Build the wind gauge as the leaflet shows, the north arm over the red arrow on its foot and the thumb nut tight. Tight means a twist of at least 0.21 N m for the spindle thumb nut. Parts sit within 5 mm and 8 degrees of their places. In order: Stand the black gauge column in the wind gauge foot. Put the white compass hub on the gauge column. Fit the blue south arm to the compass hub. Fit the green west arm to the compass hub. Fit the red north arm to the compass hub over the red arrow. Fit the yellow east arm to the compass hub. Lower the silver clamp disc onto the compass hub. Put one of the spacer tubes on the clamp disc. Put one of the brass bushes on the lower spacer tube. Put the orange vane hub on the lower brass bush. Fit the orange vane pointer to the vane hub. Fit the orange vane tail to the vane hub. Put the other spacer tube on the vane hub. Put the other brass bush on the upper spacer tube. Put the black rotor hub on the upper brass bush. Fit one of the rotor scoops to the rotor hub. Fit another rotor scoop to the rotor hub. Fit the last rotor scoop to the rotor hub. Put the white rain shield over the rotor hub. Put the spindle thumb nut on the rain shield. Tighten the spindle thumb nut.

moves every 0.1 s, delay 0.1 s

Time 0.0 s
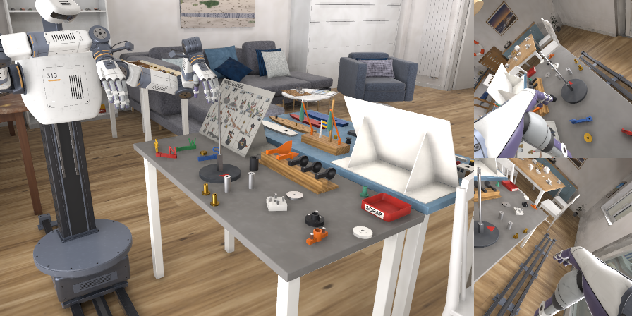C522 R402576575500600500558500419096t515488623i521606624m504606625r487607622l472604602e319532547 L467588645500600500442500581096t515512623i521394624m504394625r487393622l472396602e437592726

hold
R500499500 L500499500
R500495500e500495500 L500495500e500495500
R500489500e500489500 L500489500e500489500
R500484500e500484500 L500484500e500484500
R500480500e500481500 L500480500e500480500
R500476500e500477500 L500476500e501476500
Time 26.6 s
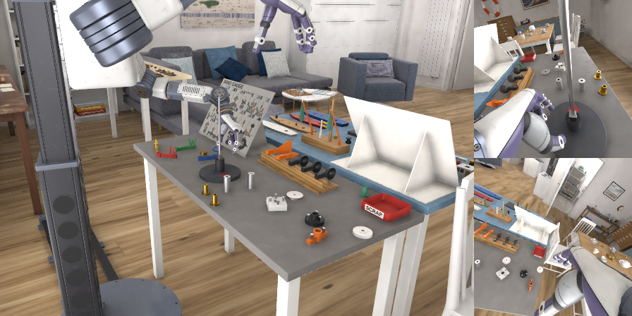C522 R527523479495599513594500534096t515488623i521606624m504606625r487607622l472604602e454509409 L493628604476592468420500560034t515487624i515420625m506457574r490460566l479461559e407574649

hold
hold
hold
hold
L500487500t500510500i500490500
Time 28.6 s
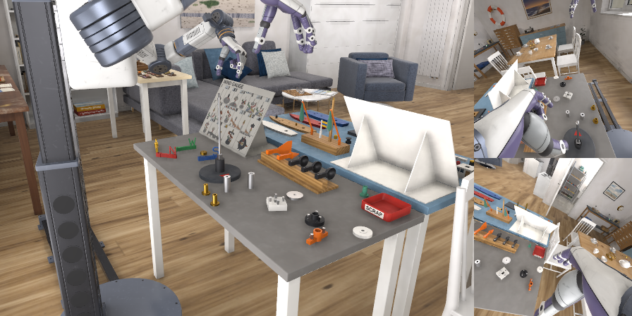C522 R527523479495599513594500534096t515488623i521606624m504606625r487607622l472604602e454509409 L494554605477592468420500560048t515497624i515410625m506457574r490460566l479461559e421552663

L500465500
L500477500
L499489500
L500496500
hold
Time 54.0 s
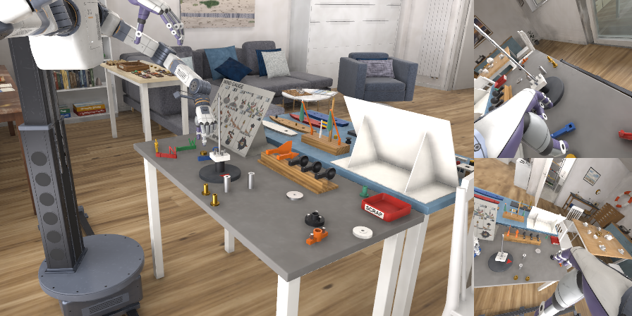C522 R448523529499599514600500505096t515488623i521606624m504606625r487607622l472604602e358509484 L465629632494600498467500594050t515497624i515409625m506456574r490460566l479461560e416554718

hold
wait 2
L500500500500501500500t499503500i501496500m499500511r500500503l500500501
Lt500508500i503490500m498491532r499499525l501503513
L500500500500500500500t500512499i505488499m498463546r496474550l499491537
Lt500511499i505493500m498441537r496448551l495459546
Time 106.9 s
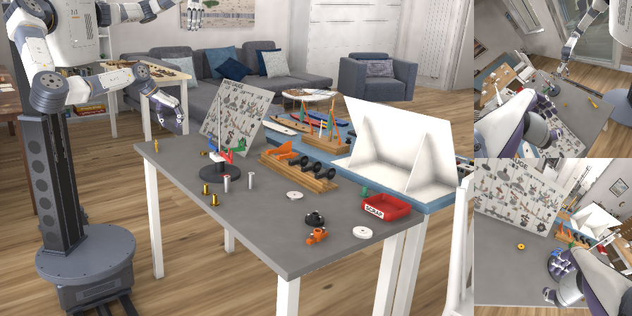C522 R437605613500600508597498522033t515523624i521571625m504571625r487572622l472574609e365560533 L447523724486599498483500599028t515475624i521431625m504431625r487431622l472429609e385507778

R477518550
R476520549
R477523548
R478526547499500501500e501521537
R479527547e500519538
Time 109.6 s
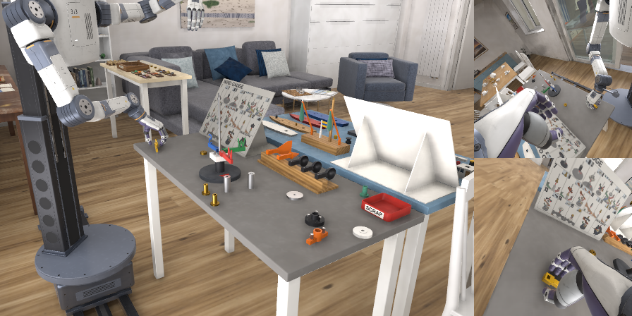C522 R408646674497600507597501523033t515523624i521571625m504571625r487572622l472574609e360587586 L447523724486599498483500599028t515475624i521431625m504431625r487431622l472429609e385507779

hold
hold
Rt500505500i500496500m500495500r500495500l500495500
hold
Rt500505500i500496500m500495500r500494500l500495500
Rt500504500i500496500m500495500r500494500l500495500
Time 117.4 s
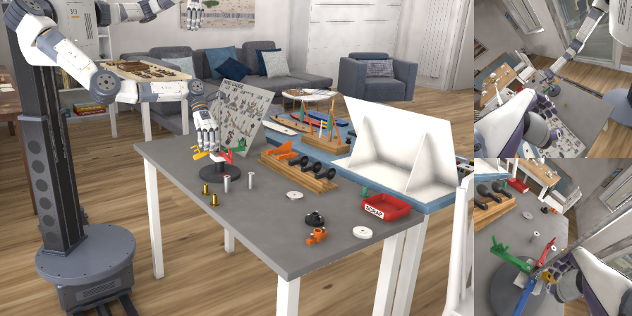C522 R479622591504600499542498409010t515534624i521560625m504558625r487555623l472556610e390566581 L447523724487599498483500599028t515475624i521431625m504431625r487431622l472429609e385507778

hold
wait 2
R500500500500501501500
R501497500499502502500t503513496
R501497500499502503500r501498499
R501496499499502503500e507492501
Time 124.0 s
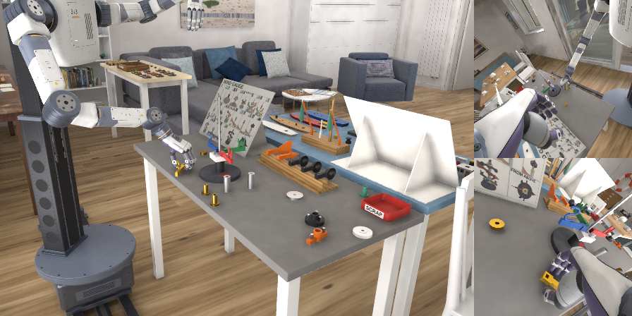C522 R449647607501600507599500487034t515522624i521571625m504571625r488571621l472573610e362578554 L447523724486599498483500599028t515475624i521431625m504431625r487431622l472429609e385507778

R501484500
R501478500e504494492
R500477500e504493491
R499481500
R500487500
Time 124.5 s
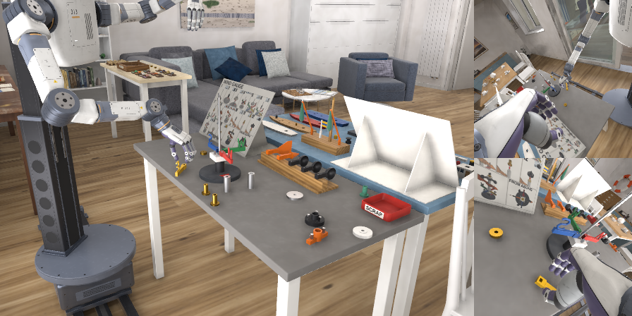C522 R449638607501600507599500487034t515522624i521571625m504571625r488572621l472574610e363576551 L447523724486599498483500599028t515475624i521431625m504431625r487431622l472429609e385507778

R501493500
hold
hold
R500500500
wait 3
R499500501500503500500
R499500502500506500500
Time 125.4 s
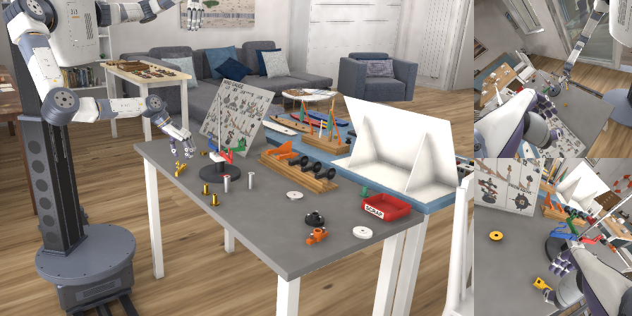C522 R449635607501600507599500487034t515522624i521571625m504571625r488572621l472574610e364575550 L447523724486599498483500599028t515475624i521431625m504431625r487431622l472429609e385507778

R499500503500507500500
R500499502500505500500
R500500501500503500500
hold
hold
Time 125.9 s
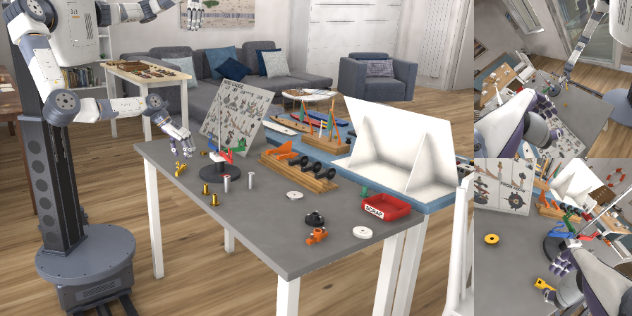C522 R449635608501600507598500479034t515522624i521571625m504571625r488572621l472574610e363577553 L447523724486599498483500599028t515475624i521431625m504431625r487431622l472429609e385507778

hold
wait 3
R500509500
R499519499
R499523499
R499522499
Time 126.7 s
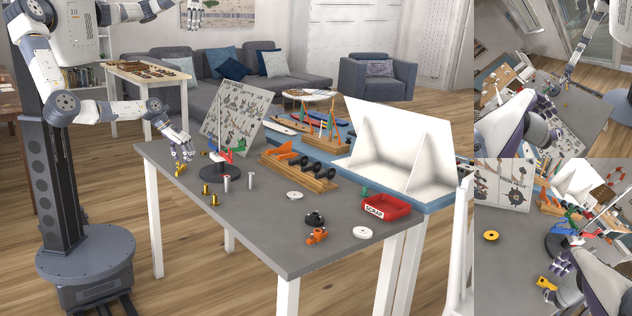C522 R449640608501600507598501478034t515522624i521571625m504571625r488572621l472574610e363578554 L447523724486599498483500599028t515475624i521431625m504431625r487431622l472429609e385507778

R499518500
R499515501
R500508500
Re502498499
hold
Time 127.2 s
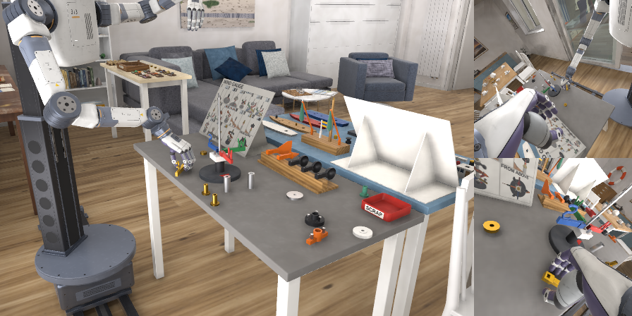C522 R448647608501600507598500478034t515522624i521571625m504571625r488572621l472574610e362580557 L447523724486599498483500599028t515475624i521431625m504431625r487431622l472429609e385507778

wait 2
Rt500505500i500496500m500495500r500495500l501495500
hold
Ri500496500m500495500r500495500l500495500
Rt500503500i500496500m500495500r500495500l500495500
Rt500503500i500496500m500495500r500495500l500494500
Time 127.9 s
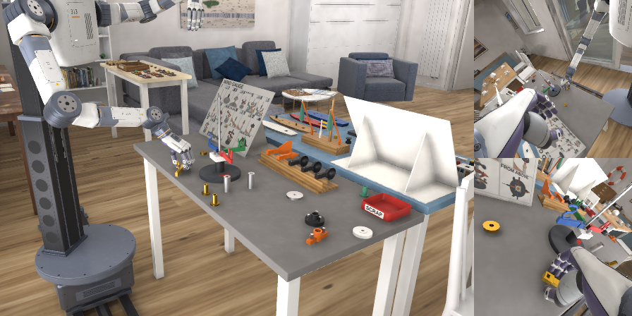C522 R449647608501600507598500478025t515526624i521567625m504566625r488567621l473569610e362579556 L447523724486599498483500599028t515475624i521431625m504431625r487431622l472429609e385507779

Ri500496500m500495500r500495500l500494499
Rt500503500i500496500m500495500r500495500l500494500
Rt500503500i500496500m500495500r500495500l500494500
Rt500503500i500496500m500495500r500495500l500495500
Rt500504500i500496500m500494499r500495500l500494500
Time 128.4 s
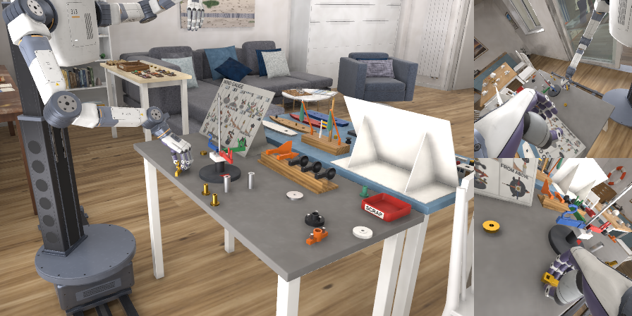C522 R449647608501600507598500478014t515530624i521561625m504558626r488559622l472560610e362579556 L447523724486599498483500599028t515475624i521431625m504431625r487431622l472429609e385507779

Rt500499500i500496500m500499499r500495500l500495500
Rt500503499i500499499m500499499l500498500
Rt500509497i500497498m501498499
Rt501516496i500496498m501496499
Ri500494498r500498499
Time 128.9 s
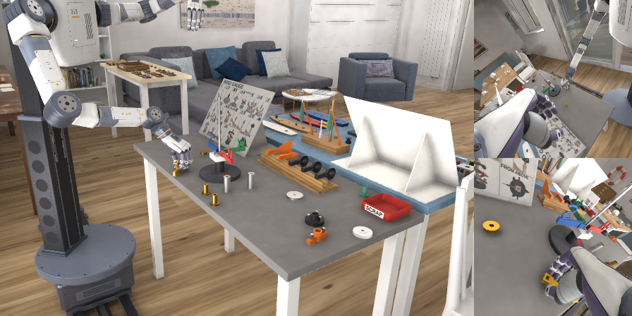C522 R449647608501600507598500478012t516530624i521559625m504555625r488553622l472554609e362579556 L447523724486599498483500599028t515475624i521431625m504431625r487431622l472429609e385507779

Rm500496498
Rt500513496i499492498m500495498
hold
hold
R500491501
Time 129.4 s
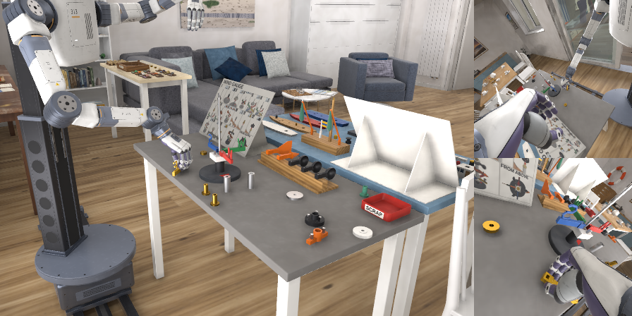C522 R449647608501600507598500478010t516532624i521559625m504555625r487553622l472554609e362579556 L447523724486599498483500599028t515475624i521431625m504431625r487431622l472429609e385507779

R500483501
R500478500
R500481500
R500488500
hold
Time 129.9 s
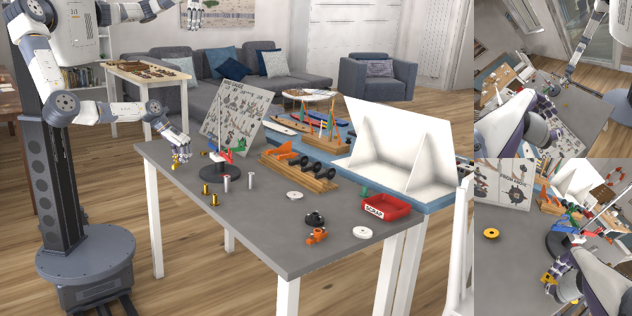C522 R448640608501600507598500478010t516532624i521559625m504555625r487553622l472554609e362578554 L447523724486599498483500599028t515475624i521431625m504431625r487431622l472429609e385507779

Rt499513496
hold
hold
R503489499500502500500
R508479496500505500500
R515477492500511500500
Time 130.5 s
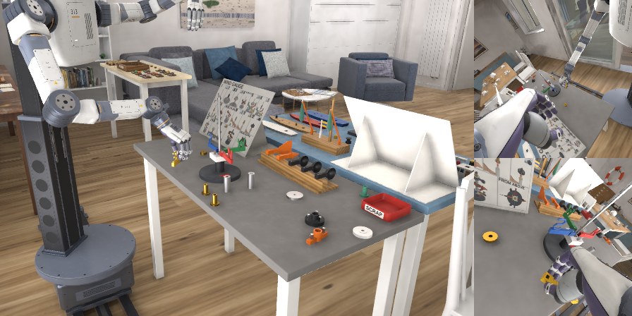C522 R449636607502600507597500476010t516532624i521559625m504555625r487553622l472554609e362577554 L447523724486599498483500599028t515475624i521431625m504431625r487431622l472429609e385507779

R520482488500515500500e514497508
R523484487500517500500e517496511
R525483485499517499500t498513496e518495512
R524483487499517499500e518496515
R525483487499518500500e520494516
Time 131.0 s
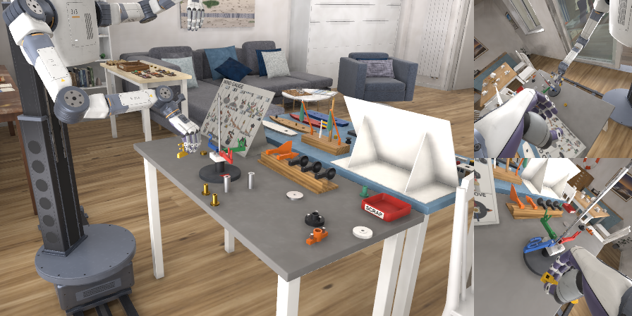C522 R460626601504600506587499451010t516532624i521559625m504555625r487553622l472554609e369575558 L447523724486599498483500599028t515475624i521431625m504431625r487431622l472429609e385507778

R524484488500518500500
R525483487499517499500
R523483487499517499500
R522484487499517500500
R522490487500517500500
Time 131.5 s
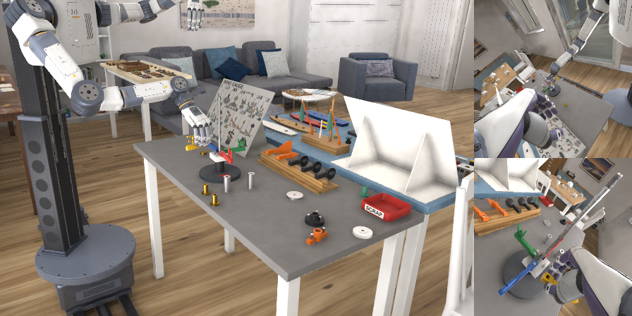C522 R472618594506600504568499427010t516532624i521559625m504555625r487553622l472554609e380572566 L447523724486599498483500599028t515475624i521431625m504431625r487431622l472429609e385507778

R519498489500514500500
R513507493499509500500
R506512496499504500500
R501510499
hold
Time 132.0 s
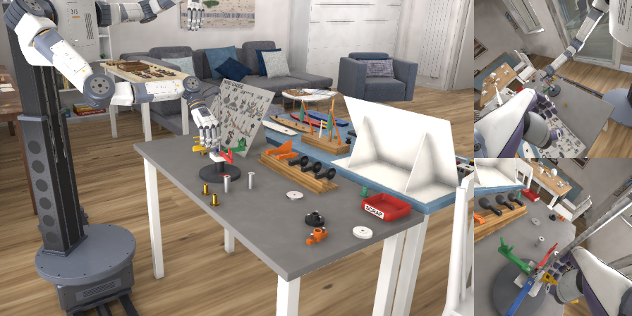C522 R479620590506600502555499416010t516532624i521559625m504555625r487553622l472554609e387568574 L447523724486599498483500599028t515475624i521431625m504431625r487431622l472429609e385507778

hold
R500500499
hold
hold
hold
R500502501499502499500
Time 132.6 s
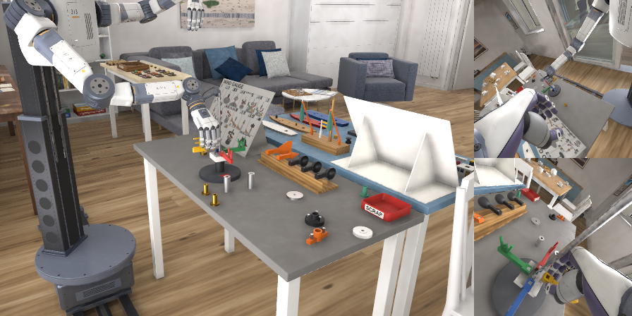C522 R479620590507600502555498416010t516532624i521559625m504555625r487553622l472554609e387568574 L447523724486599498483500599028t515475624i521431625m504431625r487431622l472429609e385507778

R500504502499504499500
R500504502
R501503501t497512496i500493497m500495497
R501502500
R500502500
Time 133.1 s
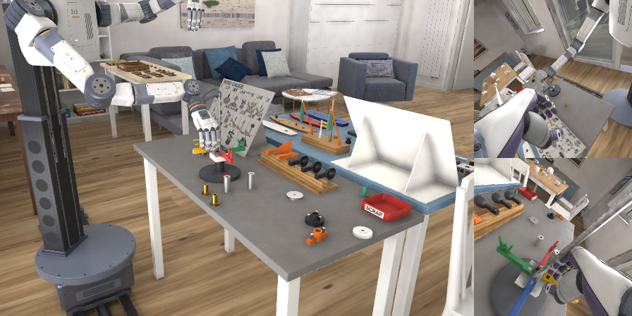C522 R480622591508600501552497414010t515532624i521558625m504555625r487553622l472554609e387568576 L447523724486599498483500599028t515475624i521431625m504431625r487431622l472429609e385507778

R499503500
R499504500
hold
hold
Rt499514496i500494499
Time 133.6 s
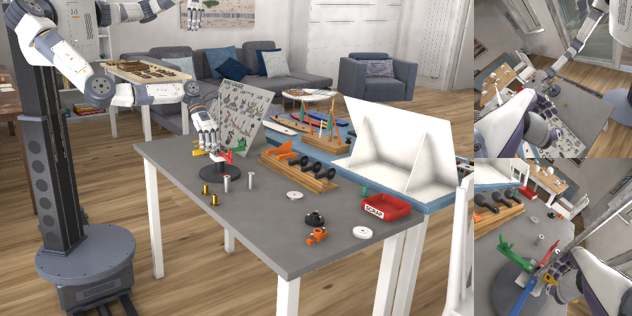C522 R479623591508600501552497414010t515531624i521558625m504555625r487553622l472554609e387568576 L447523724486599498483500599028t515475624i521431625m504431625r487431622l472429609e385507778

hold
hold
hold
R500506500
R500511501
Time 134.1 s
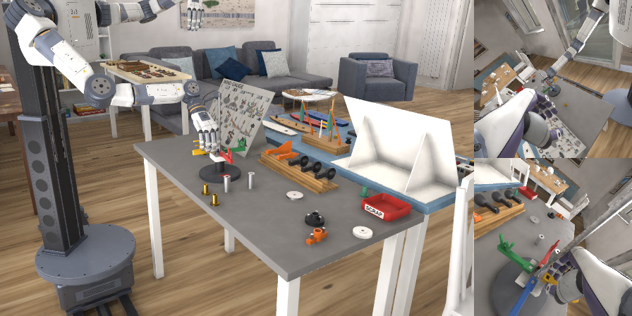C522 R479623591508600501552497414010t515532624i521559626m504555625r487553622l472554609e387568576 L447523724486599498483500599028t515475624i521431625m504431625r487431622l472429609e385507778

R500509501
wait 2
R500501500t499510497i500495498m500496498
Rt500503499i500498499m500499499r500499500
Rt500499500i500501500m500501500r500501500l500501500
Rt500497500i500503500m500503500r500504500l500504500
Rt500495500i500505500m500505500r500505500l500506500
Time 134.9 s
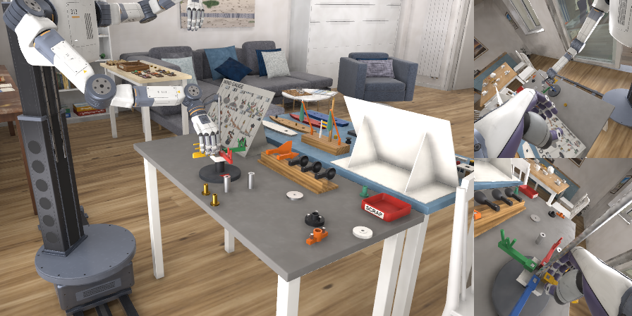C522 R479626591508600501552497414012t515531624i521560626m503556625r487554622l472554609e387568577 L447523724486599498483500599028t515475624i521431625m504431625r487431622l472429609e385507778

Rt500491500i500510500m500514500r500513500l500512500
Rt500496500i500507500m501511500r500512500l500509500
Rl500508500
Rl500506500
Ri500499500
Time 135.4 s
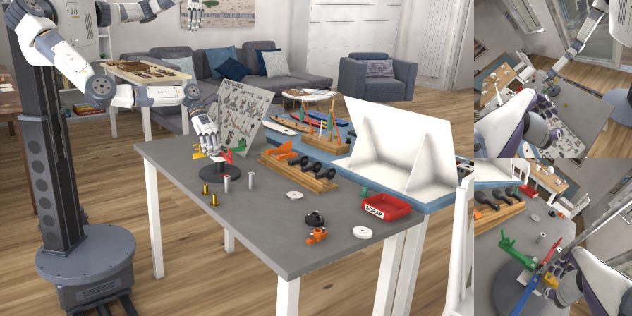C522 R479626591508600501552497414029t515524624i521569626m504569625r487568622l472567609e387568577 L447523724486599498483500599028t515475624i521431625m504431625r487431622l472429609e385507779

R500498500
R500492500
R500484499e501497492
R497477496e499497487
R493476494e496499484
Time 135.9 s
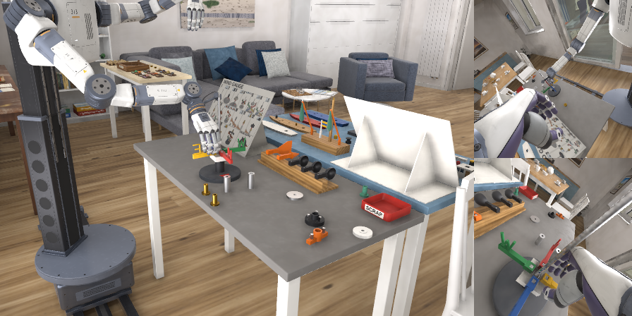C522 R479623591508600501552497414029t515525624i521568626m504569625r487569622l472571609e387568576 L447523724486599498483500599028t515475624i521431625m504431625r487431622l472429609e385507778

R491480494
R492487496500500500500
R495493498
hold
R500500500
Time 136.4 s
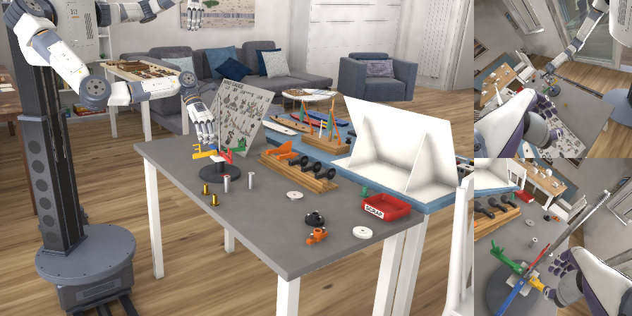C522 R476614588508600501552497414029t515525624i521568626m504569625r487569622l472571609e385568570 L447523724486599498483500599028t515475624i521431625m504431625r487431622l472429609e385507778

hold
hold
R495493490501498499500
R490485480501495498500
R484479466502491498500
R480477459503489498500
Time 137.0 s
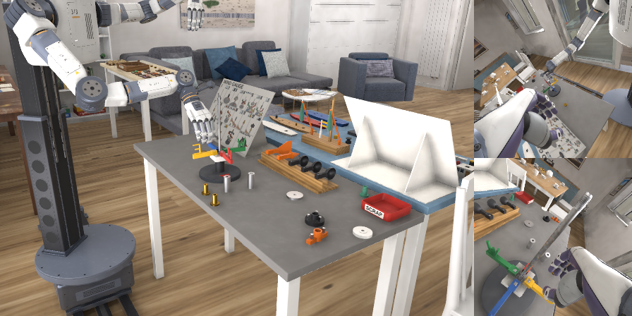C522 R474611585509600502554497416029t515525624i521568626m504569625r487569622l472571609e382569565 L447523724486599498483500599028t515475624i521431625m504431625r487431622l472429609e385507778

R476479454503488497500e465496446
R476483455503487497500e462492448
R475488453503487497500e458489450
R475492452504487498500e455486454
R475497451504487498500e454482457
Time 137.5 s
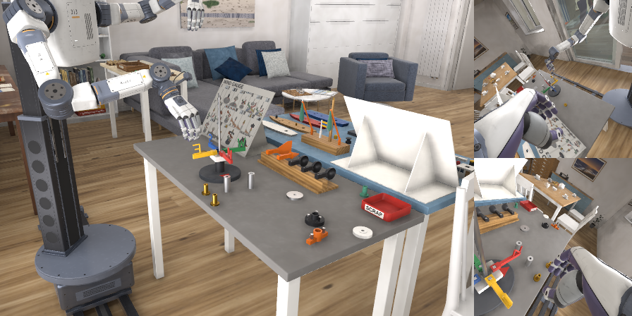C522 R463602563513599509571498429029t515525624i521568626m504569625r487569622l472571609e364567539 L447523724486599498483500599028t515475624i521431625m504431625r487431622l472429609e385507778

R476499451504487498500
R476502450504486498500
R476504451505486498500
R475509451505487498500
R474514452505487498500
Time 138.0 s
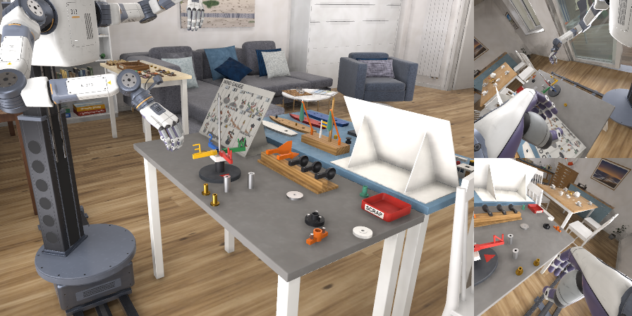C522 R450601538512597519586499448029t515525624i521568626m504569625r487569622l472571609e342556521 L447523724486599498483500599028t515475624i521431625m504431625r487431622l472429609e385507779

R476521455504488498500
R478526456504489499500
R481532460504490499500
R484535463503491499500
R486537469502492499500
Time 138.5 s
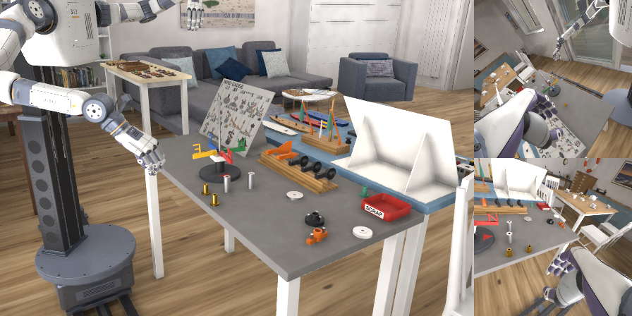C522 R438612515510595529595500467029t515525624i521568626m504569625r487569622l472571609e331546514 L447523724486599498483500599028t515475624i521431625m504431625r487431622l472429609e385507779

R487536474502492499500
R490530482502494500500
R495520490501496500500
R498510495
hold
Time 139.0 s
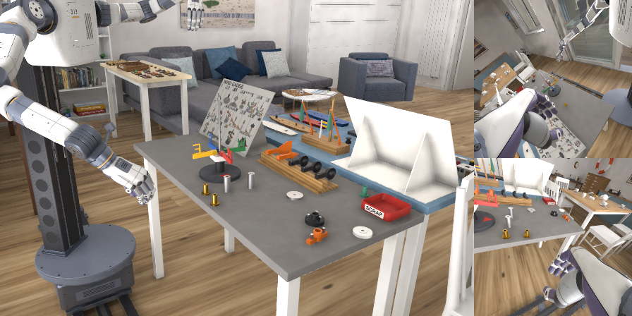C522 R433628504507594534598500478029t515525624i521568626m504569625r487569622l472571609e334554519 L447523724486599498483500599028t515475624i521431625m504431625r487431622l472429609e385507778

hold
hold
hold
B502499503
B506494510
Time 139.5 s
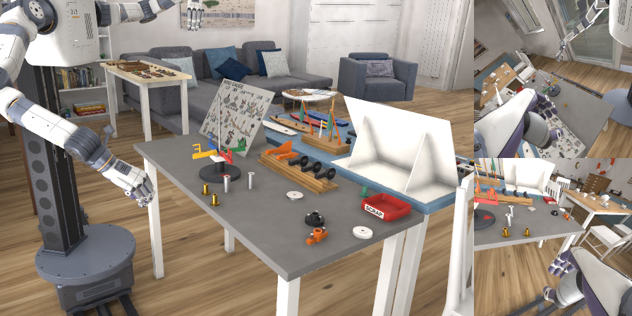C522 R432629503507594534598500479029t515525624i521568626m504569625r487569622l472571609e335555519 L447523724486599498483500599028t515475624i521431625m504431625r487431622l472429609e385507778

B512488522
B518481534
B524474545
B529468555
B533462564
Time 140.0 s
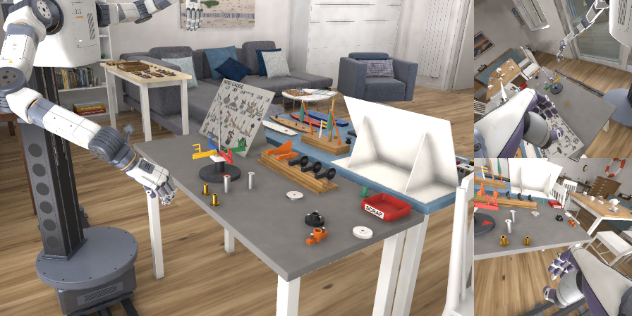C522 R451629506504594534599500488029t515525624i521568626m504569625r487569622l472571609e352555512 L445523727487599496474500597028t515475624i521431625m504431625r487431622l472429609e378507775

B534455571
B534449575
B534444580
B532442581
B528441580
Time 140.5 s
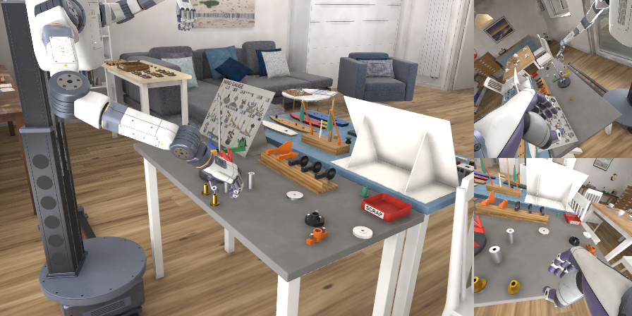C522 R498629516495594534599500514029t515525624i521568626m504569625r487569622l472571609e400555497 L435523728488599493450500587028t515475624i521431625m504431625r487431622l472429609e358507758

B524440580
B519441577
B514445571
B510452562
B507458554
